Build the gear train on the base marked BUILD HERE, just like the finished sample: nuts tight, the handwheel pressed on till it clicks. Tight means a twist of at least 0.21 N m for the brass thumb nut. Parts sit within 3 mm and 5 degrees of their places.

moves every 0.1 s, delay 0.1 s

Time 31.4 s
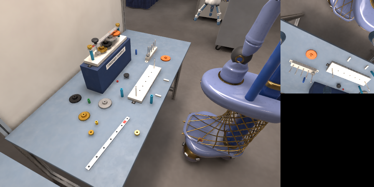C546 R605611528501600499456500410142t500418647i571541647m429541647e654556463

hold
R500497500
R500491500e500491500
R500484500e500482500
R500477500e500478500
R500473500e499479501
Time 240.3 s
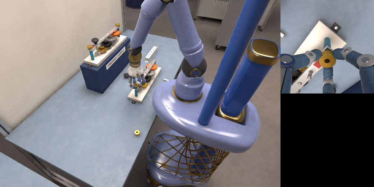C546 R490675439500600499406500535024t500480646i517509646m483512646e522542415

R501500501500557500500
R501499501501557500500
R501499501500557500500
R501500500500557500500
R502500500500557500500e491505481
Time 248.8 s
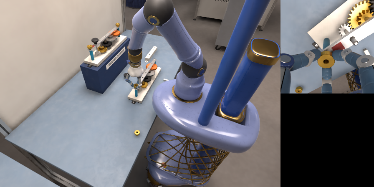C546 R489675439500600501599500490024t500479646i515510646m481510646e511550392

R500499499500512500500
hold
hold
R499500499500497499500t500506498i492496496m508494496
R499500499500492499500t500501500i499500500m501500500
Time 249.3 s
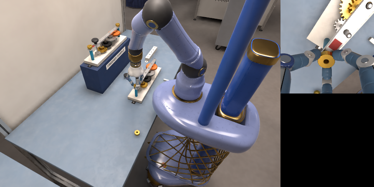C546 R489675439500600501595500470024t500479646i515510646m481510646e510552389

R500500499500473500500t500499500i501500500m499500500
R500500499500452500500t500498500i501500500m499501500
R500500500500443500500t500498500i501500500m498501500
R500500500500442500500t500498500i502500500m498502500
R500499500500442500500t500497500i502501499m497501500
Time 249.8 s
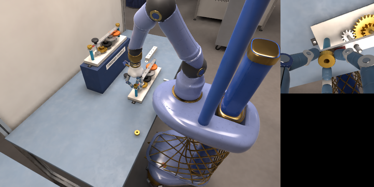C546 R489675439500600501592500540030t500477646i518512647m479511646e513548395

R500499500500442500500t500499500i502501499m498501500
R500500500500443500500i503501500e507494515
R501500500499443499500t500499500i504501500
R500500500500443499500m500501500
R500499500500443500500i502501500
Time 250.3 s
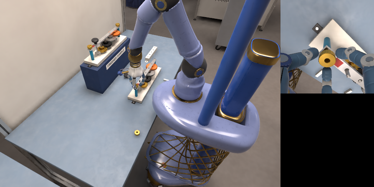C546 R489675438500600501507499600035t500474646i522513646m477512647e517544405

R500499500499442500500
R500500500499443500500
R500500500500443500500t500499500
R500500500500443500500
R500500500500443500500
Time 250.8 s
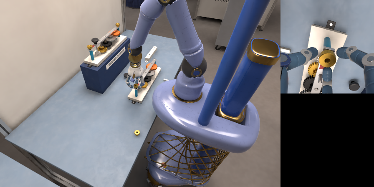C546 R490675439499600500415499553037t500473646i523514646m477513647e521542413

R500499500500443500500
R500499500500443500500
R500500500500442500500
R500500500500442499500e503500509
R501500500500443499500
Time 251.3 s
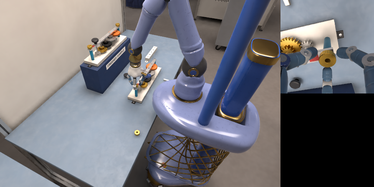C546 R490675439500600500414500450037t500473646i523514646m477513647e524541420

R500500500500443500500
R500500501499443500500
R500500500500442500500
R500500500500443500500
R500499500500443500500
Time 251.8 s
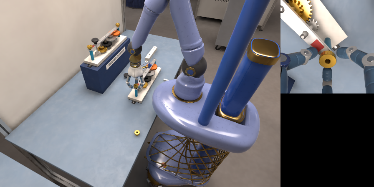C546 R489675440501600500504500400037t500473646i523514646m477513647e526541426

R500500500500442500500e504500508
R501500500500442500500
R501500500500447500500
R500499500500467500500
hold
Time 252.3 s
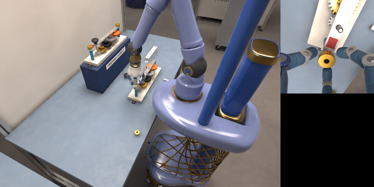C546 R489675439501600501588500453037t500473646i523514646m477513647e529542432

R500500500500498500500
hold
R500500500
hold
hold
R500500500500503500500t500504500i497498500m504498500
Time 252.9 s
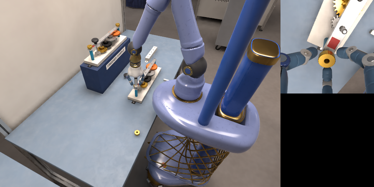C546 R489675439501600501589500455037t500473646i523514646m477513647e529542432

R500500500500505500500
R500500500500506500500t500504500i497498500m504497500
R500499500500510500500t500504500i497498500m504497500
R500499500500527500500t500504500i497498500m504497500
R500500500500546500500t500499500i497498500m500500499
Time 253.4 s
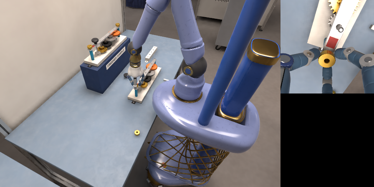C546 R489675439501600501581500441028t500478646i519511646m481511647e529542432

R500500501500556500500t500499500i499499500m500500499
R500500501500558500500t500505498i494497498m507495497
R500500500500557500500t500511496i488494494m514491494
R500500500500557500500t500514494i484491491m519488490
R500500501500557500500m517488491
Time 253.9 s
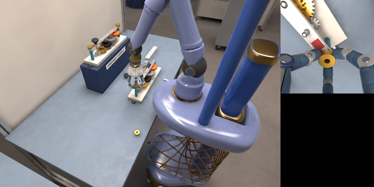C546 R489675440501600499491500400025t500480646i518509646m483512647e527541427

R500500500500557500500i484493492e494500486
R500500500500557500500t500511495
R500499500500557500500
R500500501500557500500
R500500501500557500500
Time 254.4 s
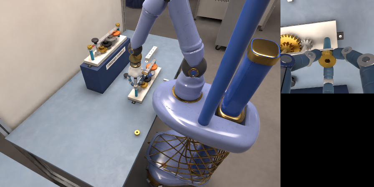C546 R490675439500600499408499461024t500480646i518508646m484512646e524541420

R501499501500557499500
R501500501500557500500i483495492m515487491
R501500501500557500500
R501500501500557500500
R500500501500557500500
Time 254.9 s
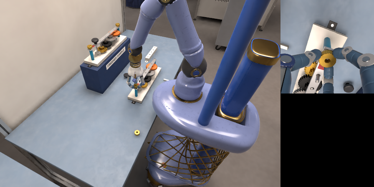C546 R490675439499600500422500562024t500480646i518508646m484512646e521542414

R501500501500557500500e492503484
R501500500500557500500
R501500500500557500500i482495492m514487491
R501500500500556500500
R501500500500557500500
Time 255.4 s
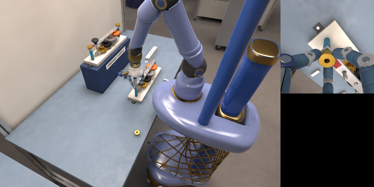C546 R489675438499600500518500598024t500480646i518508646m484511646e518544406

R501500500500557500500
R501500500500557500500
R501500500500556499500e489510477
R501500500500557499500i484496493
R500500500500557500500
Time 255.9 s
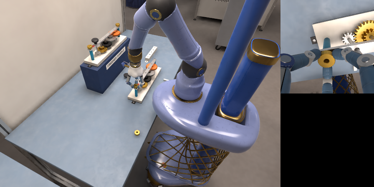C546 R489675439500600500595500532024t500479646i517508646m483510646e513548397

R500500500501553500500
R500500500501533500500
Ri485494493m517488491
hold
Rt500508497i490497496m512491494
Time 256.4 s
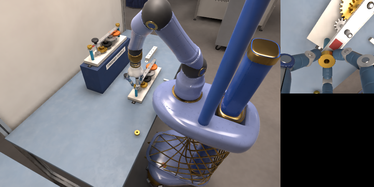C546 R489675439500600501595500470024t500480646i516509646m482511647e510552389

Rt500506498i493497497m509493496
R500500500500498500500t500502499i497499499m503497499
R500500500500493500500t500500499i500500499m499500500
R500500500500475500500t500499500i501500500
R500500500500456500500t500498500i501501500m499501500
R500500500500446500500t500498500i502501500m499502500
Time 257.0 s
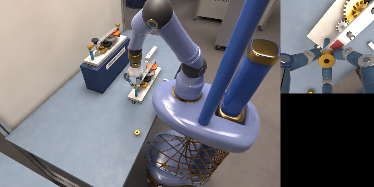C546 R488675439500600501599500487028t500478646i518511646m480511647e511551391

R500500500500445500500t500496500i503502500m497503500
R500499500500445500500i503501500
R501499500500445500500t500499500i503501500
R501500500500445500500t500499500i502501500e506495514
R500500500500445500500i502501500m499500499
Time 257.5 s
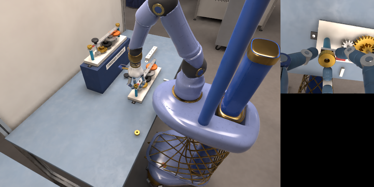C546 R489675438499600501562500578035t500474646i521512646m477514647e516545402

R500500500500446500500
R500499501500446500500
R500500500500445500500
R500500499500445500500
R500500500500446499500
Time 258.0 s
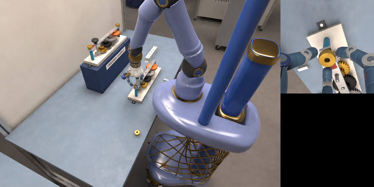C546 R489675438499600500465499594038t500473646i523513646m477514646e519543409

R500499501500446499500
R500499500500446500500
R500500500499445500500
R500500500499446500500
R500500500500445500500
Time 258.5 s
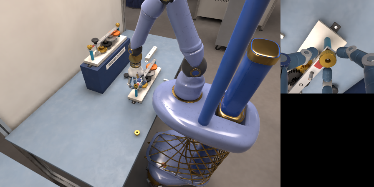C546 R490675439499600499402500518038t500473646i523513646m477514646e522542417

R500499500500445500500
R500499500500445500500
R500500500500446500500
R500500500500446500500e503500507
R500500500500446500500
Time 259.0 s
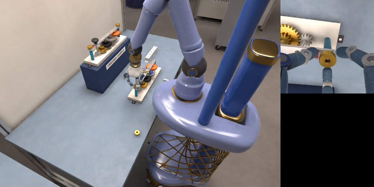C546 R489675439500600499434500424038t500473646i523513646m477514646e525541423

R500500500500449500500
R500500501500468500500
R500500500500489500500
hold
hold
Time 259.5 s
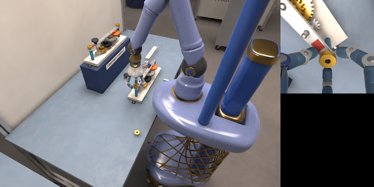C546 R489675440501600500498500400038t500473646i523513646m477514646e526542426

R500500501500502500500t500502500i498499500m502499500
R500500501500504500500t500504500i496498500m504498500
R500500500500506500500
R500499500500510500500t500504500i496498500m504498500
R500499500500528500500t500504500i496498500m504498500
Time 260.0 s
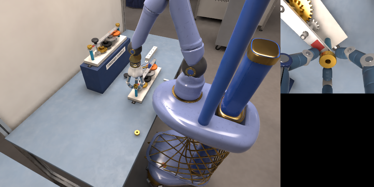C546 R489675440501600500493500400031t500477646i520512646m479512646e526542426

R500500500500548500500t500504500i496498500m504497500
R500500500500556500500t500504501i500501500m499499500
R500500500500558500500t500502499i495498498m504497498
R500501500500559500500t500507496i488495494m510493494
R500501500500559500500t500511494i481491491m516491492
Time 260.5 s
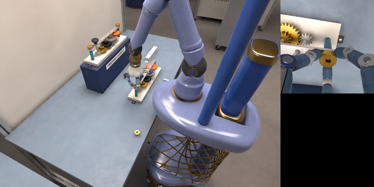C546 R490675440500600499422500438027t500480647i520510647m481511647e524541422

R500500500500558500500i482491491m516491492
R500499500500558500500t500511495i482492491
R500500500500558500500m515492493e493502484
R500500500500558500500
R500500500500558500500m515493493
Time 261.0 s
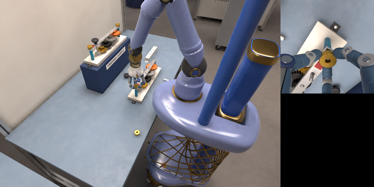C546 R490675439499600499409500541024t500481646i519509646m483510646e521542415

R500500501500558500500
R500500501500558500500
R500500501500558500500
R500500501500558500500
R500500501501556500500
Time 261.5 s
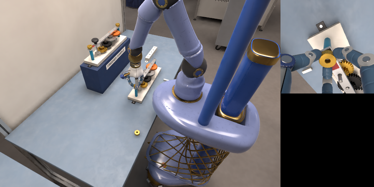C546 R489676438499600500495500600024t500480646i519508646m483510646e518544407

R500500501501544500500i481495492
R500499501500532500500
R500499502500526500500e494504489
R500500502500525500500
R501500501500525500500i481498492m513489493
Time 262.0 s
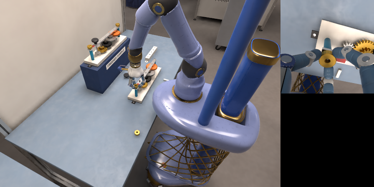C546 R489675438499600500566500575024t500480646i519507646m484513646e515546400

R501500501500525500500i481499492m512486492
R501500501500525500500
R501499501500524499500i480501492m511485492
R501500501500518499500
R501500501500511500500i479502491m510483492
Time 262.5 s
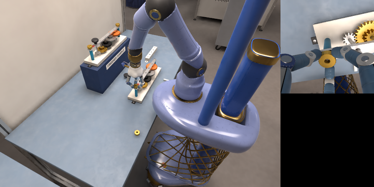C546 R488675439500600500593500538024t500480646i519506646m485514646e512548396

R501499500500509500500
R501500500500509500500i480504493m510481492
R501500500500508500500
R501499500500508500500m509480492
R501500499500509500500
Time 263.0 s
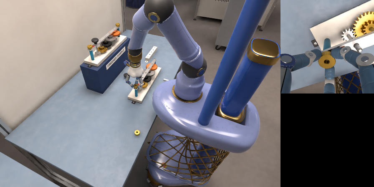C546 R488675439500600500598500521024t500480646i518506646m484515646e512549395

R501500499500509500500t501512494i481505492m509478491
R501500499500509500500i483500493
R500500499500509500500
R500500500500498500500
hold
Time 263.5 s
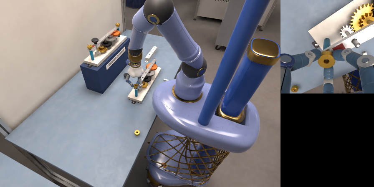C546 R489675439500600500600500505024t500480646i516510646m484512646e511550393

hold
Ri485498493
hold
Rt500510496i490498495m508488494
R500499500t500503499i497500499m502496499
Rt500499500i500501500m499500500
R500499500t500499500i501501500m499500500
Rt500498500i501501500m498500500
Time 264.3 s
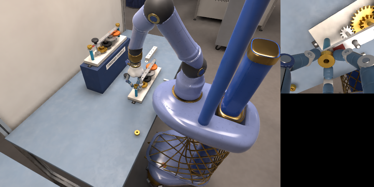C546 R489675439500600500599500510028t500477646i517511646m481513647e512549394

Rt500498500i501501500m498500500
Rt500494500i507504500m494502500
Rt500494500i507504500m494502500
Ri507503500
R500498500
R500491500t500499500
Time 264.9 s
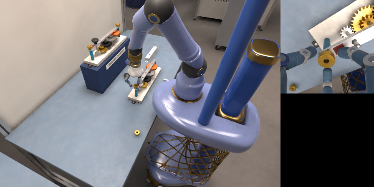C546 R489675439500600500599500510042t500471646i524515646m475515647e512549394

R500484499m499500500
R501482495500499500500
R501484489500497500500
R500492480500490500500
R500500472500482499500
